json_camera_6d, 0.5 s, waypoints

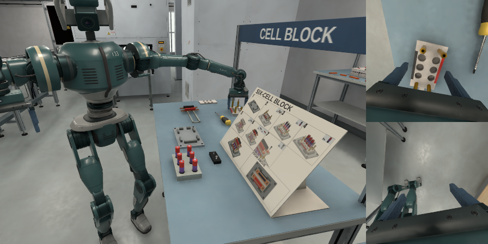R -501 35 579, 1 91 42, -75 28 -59, 110. L 346 -94 1273, 0 91 42, -100 -2 5, 92. Base. Camera 484, -1 -91 -42
{"right": {"position": [-0.501, 0.035, 0.579], "rotation": [0.656, 0.311, -0.687, -0.754, 0.278, -0.595], "gripper": 0.110}, "left": {"position": [0.346, -0.094, 1.273], "rotation": [-0.054, 0.415, -0.908, -0.999, -0.019, 0.051], "gripper": 0.092}, "base": [0.000, 0.000, 0.000]}

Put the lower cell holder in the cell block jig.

{"right": {"position": [-0.501, 0.035, 0.579], "rotation": [0.656, 0.311, -0.687, -0.754, 0.278, -0.595], "gripper": 0.110}, "left": {"position": [0.346, -0.074, 1.283], "rotation": [-0.053, 0.415, -0.908, -0.999, -0.017, 0.051], "gripper": 0.092}, "base": [0.000, 0.000, 0.000]}
